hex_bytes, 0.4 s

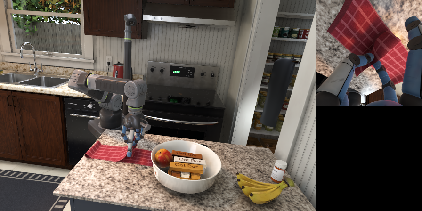R -75 467 820, 0 100 0, -99 0 10, 0, tips 0 2 144, 90 0 145, 0 17 144, -90 0 145. Camera 1444, 2 32 95, 100 -7 0

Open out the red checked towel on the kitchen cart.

7E782677E800800800FFF800800800800800800800800800800800800
